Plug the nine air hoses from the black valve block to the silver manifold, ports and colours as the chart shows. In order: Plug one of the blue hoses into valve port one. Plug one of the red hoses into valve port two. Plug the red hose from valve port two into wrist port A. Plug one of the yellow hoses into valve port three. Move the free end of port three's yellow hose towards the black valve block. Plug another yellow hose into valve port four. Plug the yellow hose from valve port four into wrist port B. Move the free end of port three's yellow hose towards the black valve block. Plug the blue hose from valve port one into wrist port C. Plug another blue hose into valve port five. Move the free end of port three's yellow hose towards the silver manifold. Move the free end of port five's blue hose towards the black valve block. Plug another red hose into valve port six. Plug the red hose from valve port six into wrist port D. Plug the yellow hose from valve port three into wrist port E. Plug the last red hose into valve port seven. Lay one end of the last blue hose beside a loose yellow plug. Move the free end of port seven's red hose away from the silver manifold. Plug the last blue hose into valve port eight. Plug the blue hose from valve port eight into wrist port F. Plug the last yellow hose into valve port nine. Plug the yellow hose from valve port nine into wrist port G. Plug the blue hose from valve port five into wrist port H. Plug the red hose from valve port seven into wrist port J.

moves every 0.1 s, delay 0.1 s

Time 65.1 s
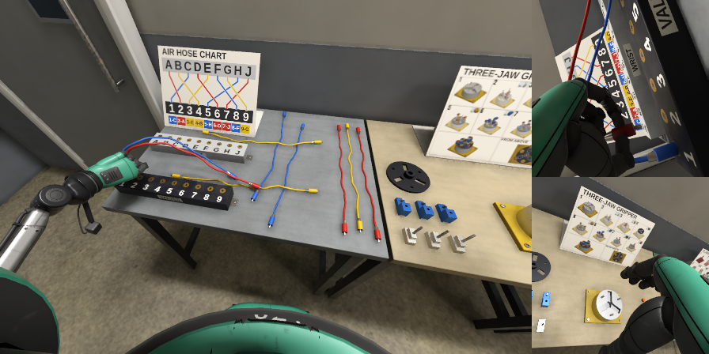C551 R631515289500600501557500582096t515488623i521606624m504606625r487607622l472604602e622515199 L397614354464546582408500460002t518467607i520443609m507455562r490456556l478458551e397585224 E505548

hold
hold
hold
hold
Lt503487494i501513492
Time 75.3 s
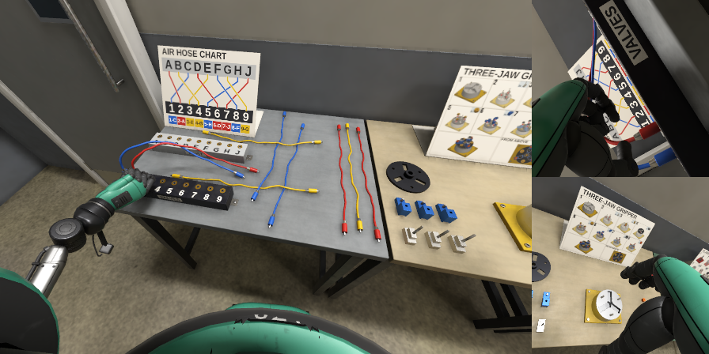C551 R631515289500600501557500582096t515488623i521606624m504606625r487607622l472604602e622515199 L402614343459521589409493459014t518474606i517433608m507456574r490459563l478460558e410590210 E505548

L510487495495499498500r500500502l500500502e484486494
L515489500491498495500e489493502
L517491504488497493500e503506508
L518492505486496493500r500501501l501501501
L523490507482494491500
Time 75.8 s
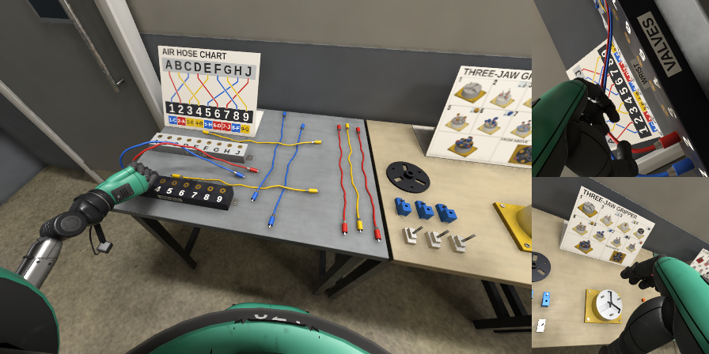C551 R631515289500600501557500582096t515488623i521606624m504606625r487607622l472604602e622515199 L410610344458540581410493457014t518473606i517433608m507456574r490459565l479461560e409590211 E505548

L530488508478492487500
L534487509476490485500
L535489509477489485500e520518551
L535492509477488484500
L536494509478488483500
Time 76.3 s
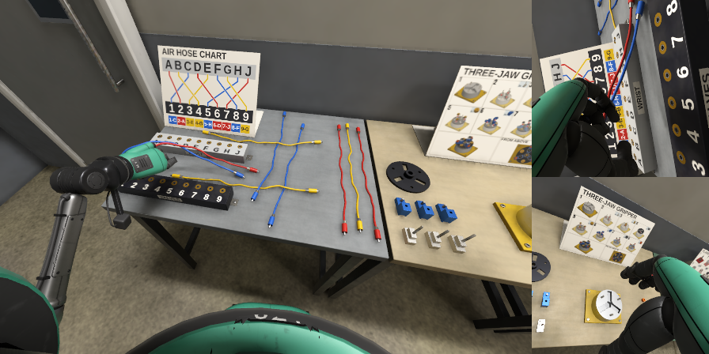C551 R631515289500600501557500582096t515488623i521606624m504606625r487607622l472604602e622515199 L427606347461577551418496443014t518474606i517433608m507456574r490460566l479461560e420600233 E505548

L537496509479487482500
L538498509480487482500
L539499510481487481500
L539500510482487481500e522497536
L540500510483486480500e514494530
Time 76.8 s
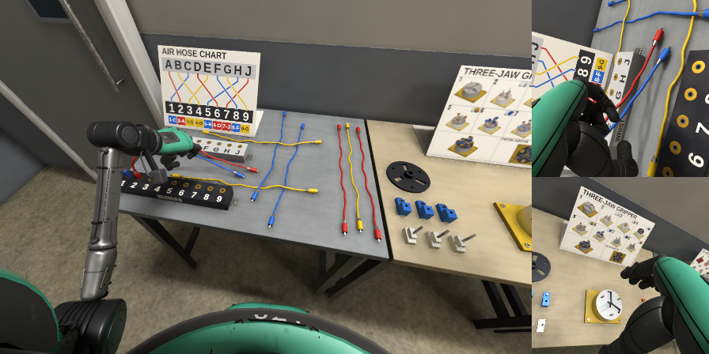C551 R631515289500600501557500582096t515488623i521606624m504606625r487607622l472604602e622515199 L445607350480596518431499428014t518474606i517433608m507456574r490460566l479461560e430601255 E505548

L540499509484485480500e506493525
L540499509486484479500e503493520
L540501509487484479500e503495515
L541503510489483479500e501496510
L542506510490482479500e501498505
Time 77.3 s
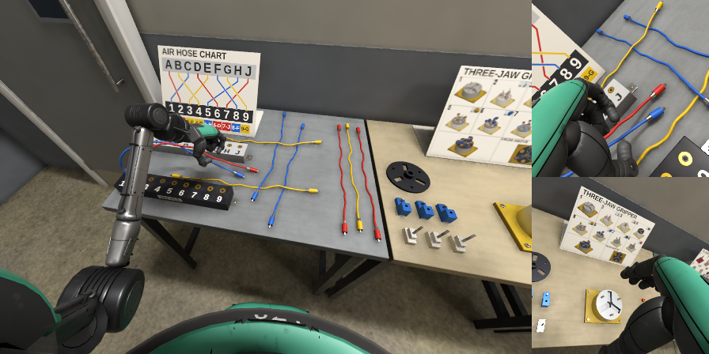C551 R631515289500600501557500582096t515488623i521606624m504606625r487607622l472604602e622515199 L469608355517598491456499410014t518474606i517433608m507456574r490460566l479461560e432597265 E505548

L540515509492481479500e503502496
L538524508494481480500e501504490
L532533506496484485500e500505488
L524533505498489491500e499504490
L513523503e499503493
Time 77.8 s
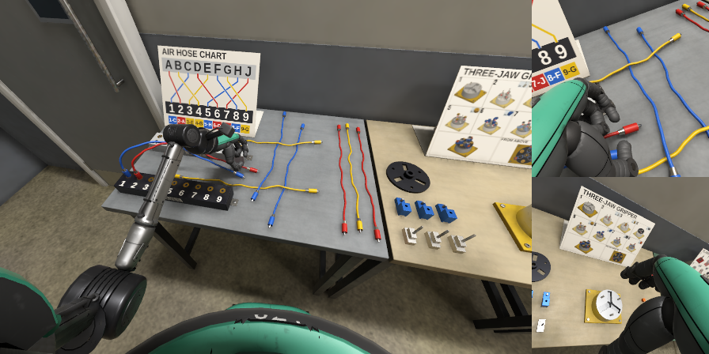C551 R631515289500600501557500582096t515488623i521606624m504606625r487607622l472604602e622515199 L486620358544589490480499402014t518474606i517433608m507456574r490460566l479461560e433599262 E505548

L504510501501498498500e499501496
hold
hold
hold
hold
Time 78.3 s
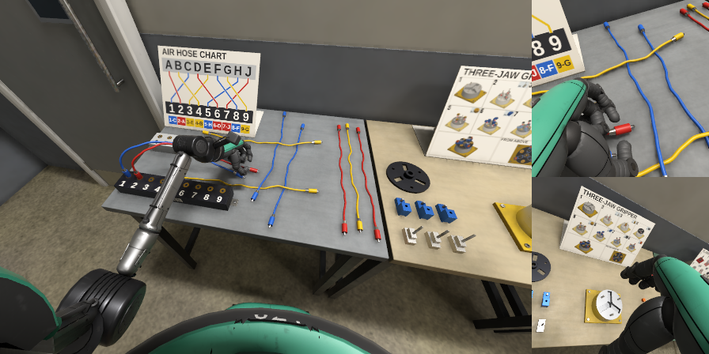C551 R631515290500600501557500582096t515488623i521606624m504606625r487607622l472604602e622515199 L486622358545589491481500402014t518474606i517433608m507456574r490460566l479461560e433599261 E505548

hold
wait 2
L502511507501499507500
L504523514502498513500
L506528516503499514500e504495514
L504527512502499511500e497495512
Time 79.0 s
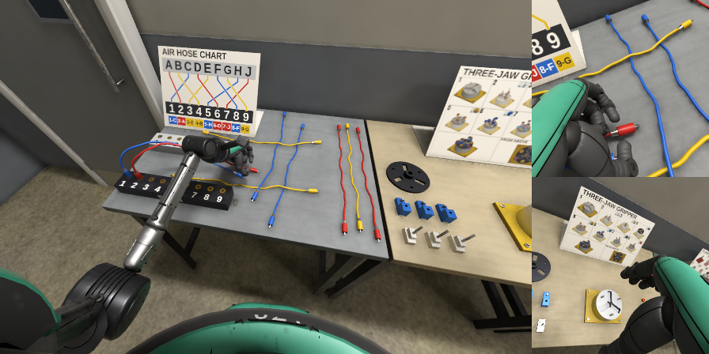C551 R631515290500600501557500582096t515488623i521606624m504606625r487607622l472604602e622515199 L487630363531595494482500402014t518474606i517433608m507456574r490460566l479461560e434598265 E505548

L501524507502499507500e496497507
L500519502501499503500
L500510500
L500504499
L500500500
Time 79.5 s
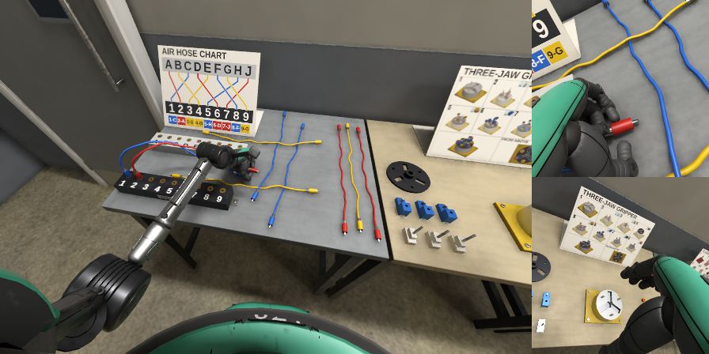C551 R631515289500600501557500582096t515488623i521606624m504606625r487607622l472604602e622515199 L487637364527596495483500401014t518474606i517433608m507456574r490460566l479461560e434597267 E505548

hold
hold
hold
hold
Lt500495500i501505500
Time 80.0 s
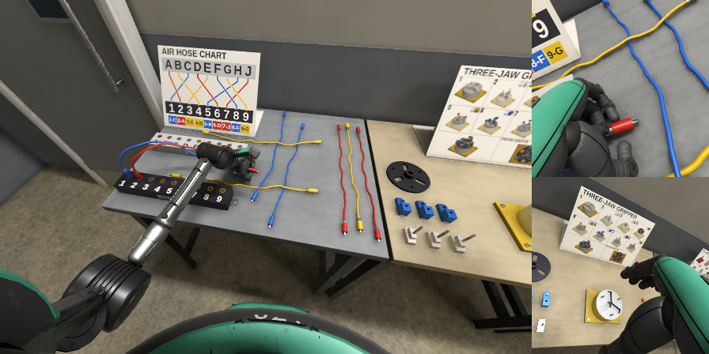C551 R631515289500600501557500582096t515488623i521606624m504606625r487607622l472604602e622515199 L487637364527596495483500401014t518474606i517433608m507456574r490460566l479461560e434597266 E505548

hold
Li501505500
Lt500498500i500505500
Li500505500
Lt500498500i500505500
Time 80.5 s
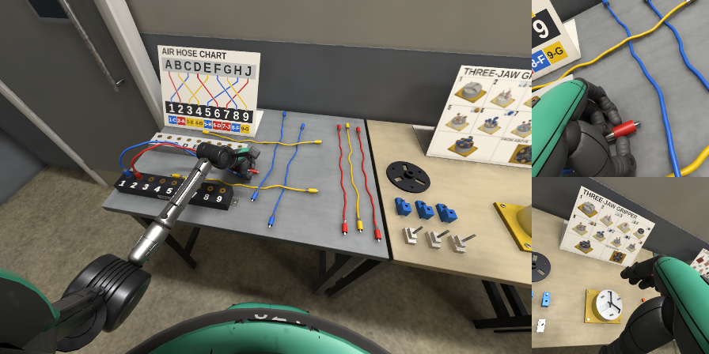C551 R631515289500600501557500582096t515488623i521606624m504606625r487607622l472604602e622515199 L487637364527596495483500401005t518468606i518440608m507456574r490460566l479461560e434597266 E505548

Lt500497500i501505500
Li500500499
Lt501493496i502508495m500500499r500500499l500499498
Lt502484490i503516489m500500497r500500497l500500497
Lt503478485i505522484
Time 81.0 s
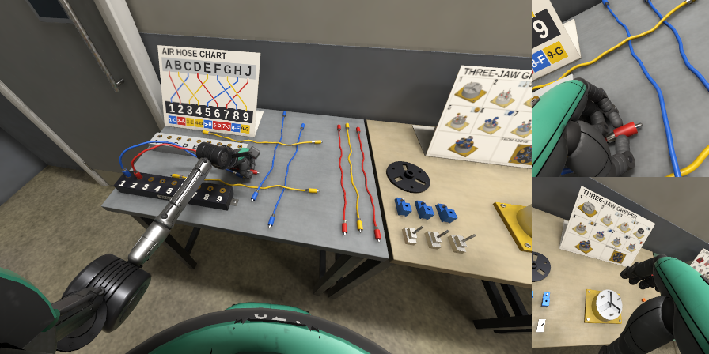C551 R631515289500600501557500582096t515488623i521606624m504606625r487607622l472604602e622515199 L487637364527596495483500401003t518467606i519442608m507456573r490460565l479461558e434597266 E505548

Li504521485m500500497r500500497l501500497
L500492500t502480488i503519487m500500497r500500497
L500478500t501485491i503516491m500500497l501499497
L500474500t501489494i502512494m500500497r500500497
L500484500i502512493m500500497l500500498
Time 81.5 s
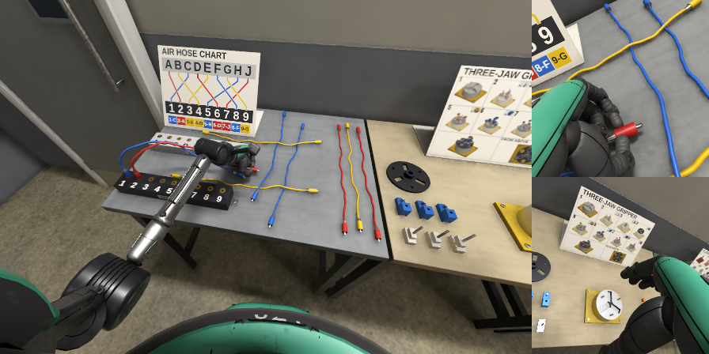C551 R631515289500600501557500582096t515488623i521606624m504606625r487607622l472604602e622515199 L487630364527596496483500401002t518467607i519442609m507456568r491460560l479460554e433597267 E505548

Lm500500497r500499497l500500498
L499499500
Lm500500497l500499498
L500498500m500499498r499499498
L500489500500502503500
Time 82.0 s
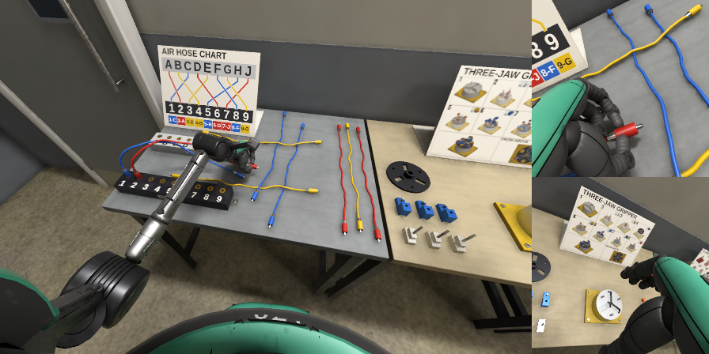C551 R631515289500600501557500582096t515488623i521606624m504606625r487607622l472604602e622515199 L487629364527596495483500401003t518467607i519442609m507456564r490459557l479460552e433596268 E505548

L500475500501504506500
L497457501502505510500t501488493i502513492r500498499l500499499
L493446501503505513500
L482443504504506515500t502485491i503515490
L471449507504506516500t502483490i504517489
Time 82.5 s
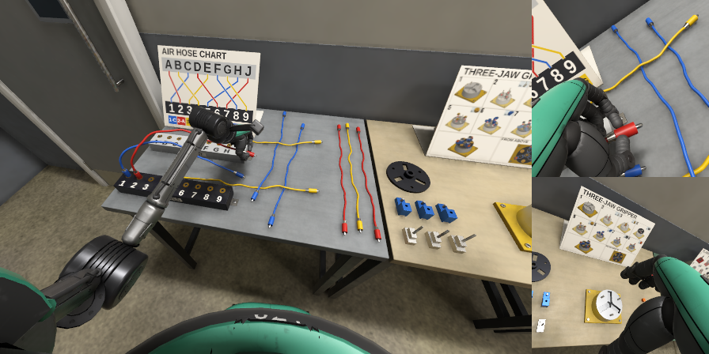C551 R631515289499600501557500582096t515488623i521606624m504606625r487607622l472604602e622515199 L482606366506600499474501403003t518467607i518442609m507455563r490457556l478459551e430591276 E505548

L459462512504506517500t502481488i504519487
L452475517505505518500t502479486i505521485
L446487521506505519500t502479487i505520485m500500499
L445493522506505519500t502484490i504517489r499499499l500499500
L445497522507505519500t501488493i503513492m500499498
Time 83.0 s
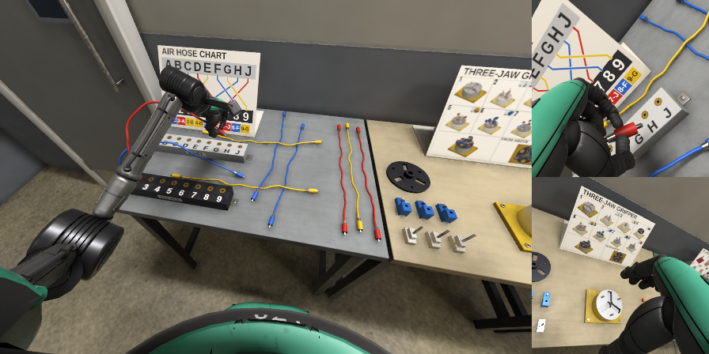C551 R631515289499600501557500582096t515488623i521606624m504606625r487607622l472604602e622515199 L455597375475596509465500406003t518467607i518442609m507455562r490456555l478458550e420582282 E505548

L445499523508505520500t501485491i503515490m500500499
L445499523509505520500t502483489i504517488
L445499523509505520500t502481488i504519487m500500501r500501500
L445501523510504521500t502479486i504521484m500500501
L445502524510504521500t503477485i505522483
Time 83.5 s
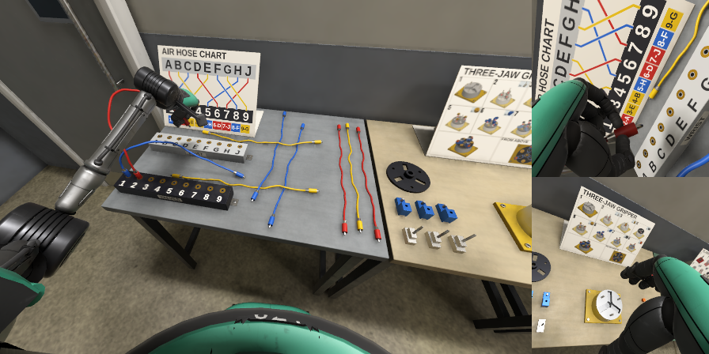C551 R631515289499600501557500582096t515488623i521606624m504606625r487607622l472604602e622515199 L429596386448582524458500409003t518467607i519442609m507455562r490457555l478458550e409576280 E505548

L446505524511504522500l500501500
L447508525512504522500t503477484
L450515526512503521500
L454517526511503519500
L463514523508502514500
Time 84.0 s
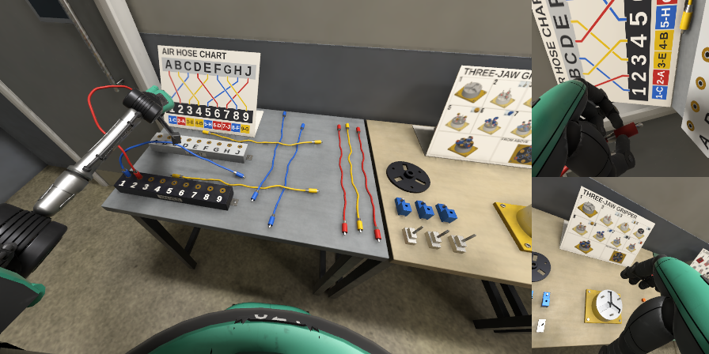C551 R631515289500600501557500582096t515488623i521606624m504606625r487607622l472604602e622515199 L402600400425552540453500412003t518467607i518442609m507455562r490457555l477458550e405574279 E505548

L471507518505501508500
L484503510
hold
Lt503478485i505521484
Lt502483489i504518488m500500499r500499500l501499500
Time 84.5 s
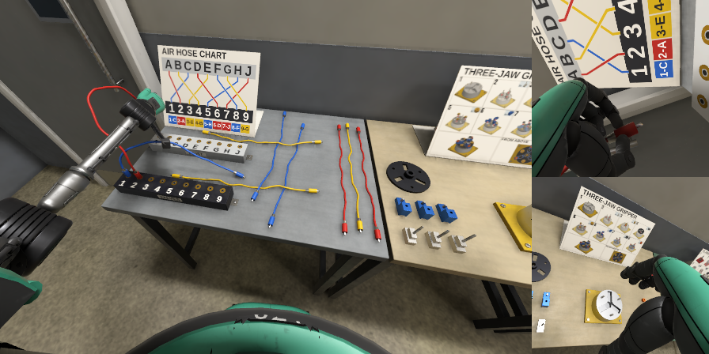C551 R631515289500600501557500582096t515488623i521606624m504606625r487607622l472604602e622515199 L394602404422545542452500412003t518467607i518442609m507455562r490457555l477458550e406574281 E505548

Lt501487492i503514491r500499499l500499499
Lt501489493i503512492
L501503500r500499500l501500500
L502519499498500503500m500500501r500500501
L504537499496500505500
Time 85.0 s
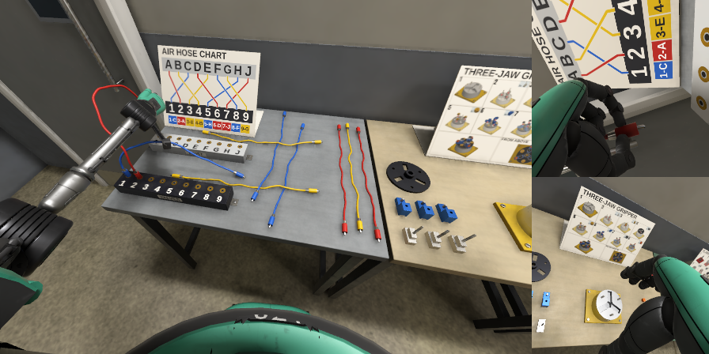C551 R631515289500600501557500582096t515488623i521606624m504606625r487607622l472604602e622515199 L395607404421544542452497412003t518467607i523443609m507455562r490456555l478458550e407574281 E505548

L504541499496500505500t501488493i498513491
L503533499498500504500
L502523499t501487493i499514490
L501517499
L500510500t501489494i501512492
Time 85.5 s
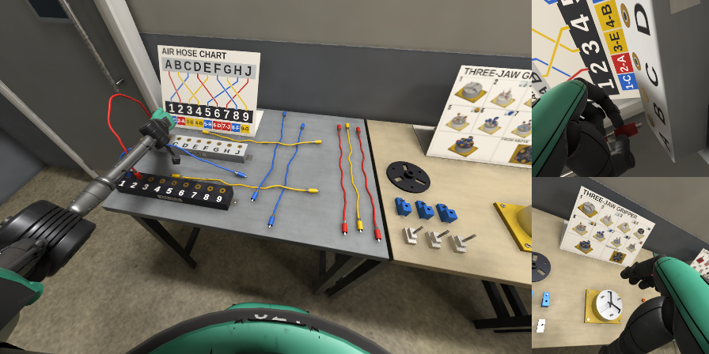C551 R631515289500600501557500582096t515488623i521606624m504606625r487607622l472604602e622515199 L396620404419542540453493412003t518467607i518442609m507455562r490456555l478458550e413578282 E505548

L500507500
L500506500
L500505500
Lt502487493i503514492l500500501
L499504499499500500500t503484491i504516489
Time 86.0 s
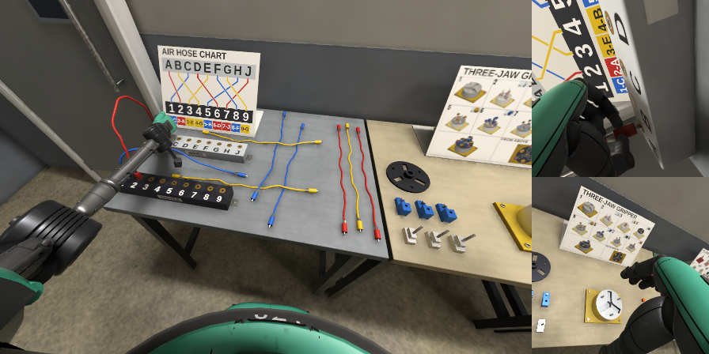C551 R631515289499600501557500582096t515488623i521606624m504606625r487607622l472604602e622515200 L396622404419541541453493412003t517467607i518442609m507455562r490456556l478458551e414579283 E505548

Lt503482490i504518488
Lt503480488i504520486
Lt503478486i505521484
L499504499t504477485i506522482
L498507498
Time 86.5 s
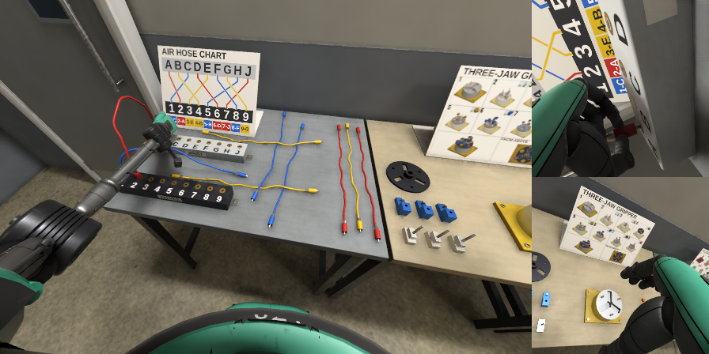C551 R631515289499600501557500582096t515488623i521606624m504606625r487607622l472604602e622515199 L396622404419541541452493412003t517466607i518442609m507455562r490456556l478458551e414578283 E505548

L498509498
L497512497
L497513496
L496514496
L496514496
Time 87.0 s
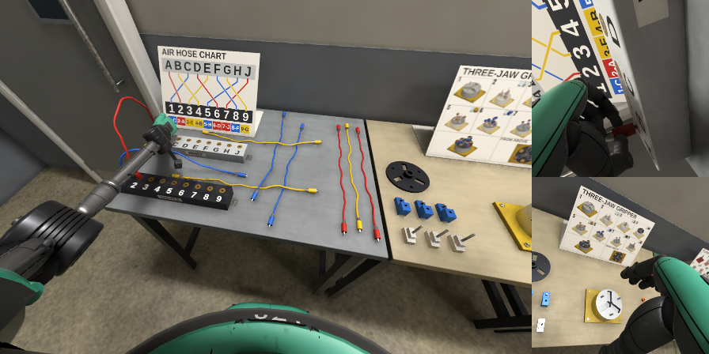C551 R631515290499600501557500582096t515488623i521606624m504606625r487607622l472604602e621515200 L395623404419541541452493412002t516465606i518442609m507455562r490456556l478458551e414579283 E505548

L496513495t504478486i505523483
L495513494
L495512494
L495511494
hold
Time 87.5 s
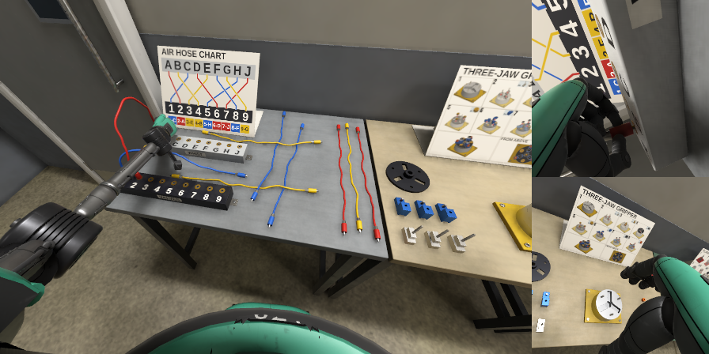C551 R631515289499600501557500582096t515488623i521606624m504606625r487607622l472604602e621515199 L395624403419541542452494412001t515464606i518441610m507455562r490456556l478458551e414579282 E505548

hold
L494511494
L494511493
L493511494
L492511496
L493511497
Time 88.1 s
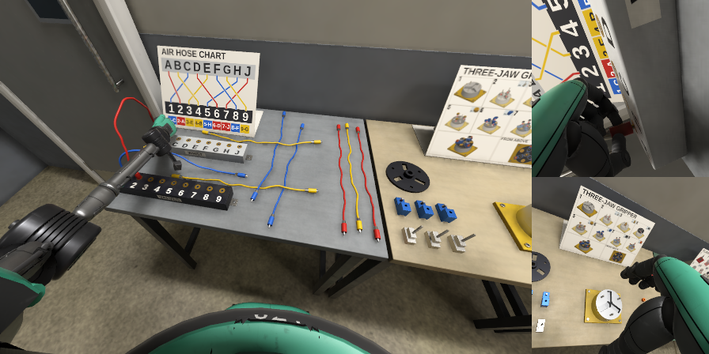C551 R631515289499600501557500582096t515488623i521606624m504606625r487607622l472604602e621515200 L395624403419541542452494413001t515464606i518440610m507455562r490456556l478458551e413579282 E505548

L494511498
L496510499
L498510498
L499510496
L499510494
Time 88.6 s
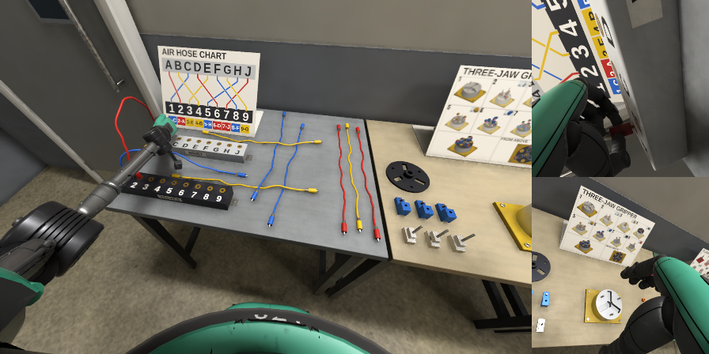C551 R631515289499600501557500582096t515488623i521606624m504606625r487607622l472604602e622515200 L395624404419541541452494412001t514464606i518440610m507455562r490456556l478458551e414579283 E505548

L498510492
L496510491
L495510492
L494510494
hold
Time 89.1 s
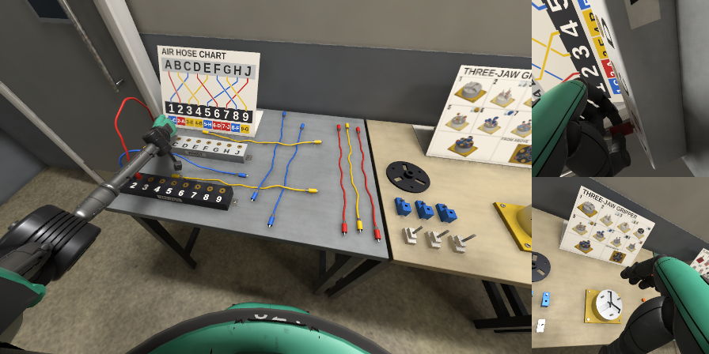C551 R631515289499600501557500582096t515488623i521606624m504606625r487607622l472604602e622515199 L395623403419541542452494412001t515463606i518440610m507455562r490456556l478458551e413580281 E505548

hold
hold
L497505499
L499500503
L500498503
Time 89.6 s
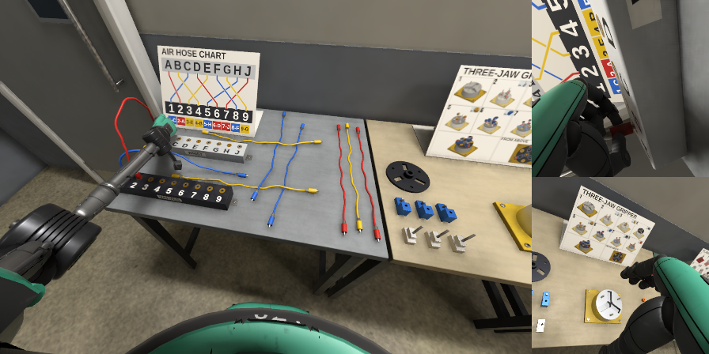C551 R631515289499600501557500582096t515488623i521606624m504606625r487607622l472604602e622515199 L396623404419542541453493412001t515464606i518441610m507455562r490456556l478458551e414579282 E505548

L499496501
L499497500
hold
hold
Lt504483488i504521485
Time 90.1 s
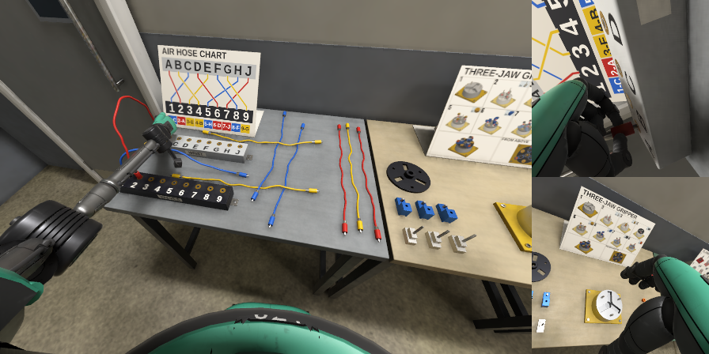C551 R631515289500600501557500582096t515488623i521606624m504606625r487607622l472604602e622515199 L396623404419542540453492412001t516464606i519441610m507455562r490456556l478458551e414579282 E505548

Lt504483489i504520486
Lt504481487i505522484
Lt503485490i504518488m500500499r500500499l500500499
Lt502489493i503513491
Lt502490494i503512493
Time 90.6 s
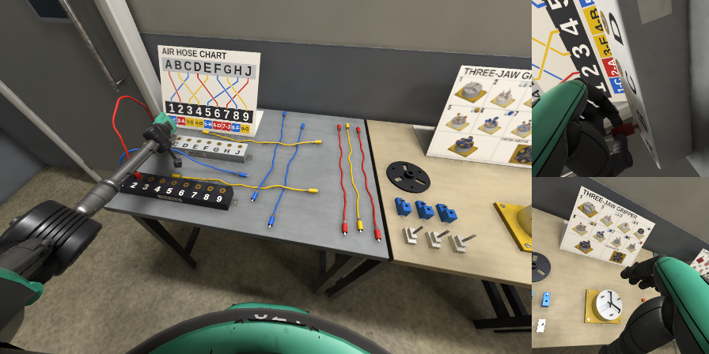C551 R631515289500600501557500582096t515488623i521606624m504606625r487607622l472604602e622515199 L396622404419542540453492412002t516465606i518442609m507455562r490456555l477458550e414579282 E505548

hold
Lt502489494i502513492m500500501l501500501
Lt502486492i500515490r500500501
Lt502484491i500518488
Lt503482489i501519486
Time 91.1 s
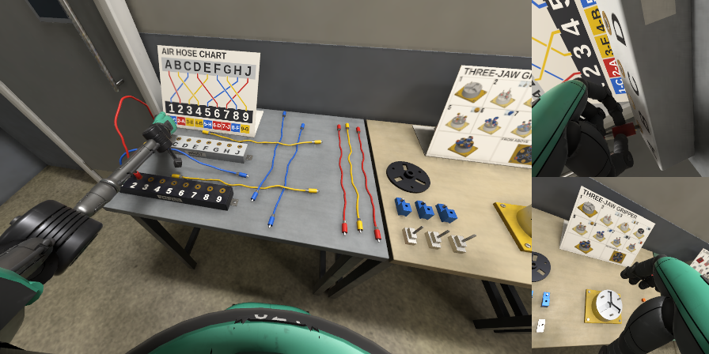C551 R631515289500600501557500582096t515488623i521606624m504606625r487607622l472604602e622515199 L396622404419542540453492412002t516465606i518442610m507455563r490457556l478458551e414579282 E505548

Lt503483490i503518488
Lt503488493i503514491m500500499r500500499l500500499
Lt503489494i503513492
Lt503486492i503515490
L500500499t503483490i502518488m500500501l501500500
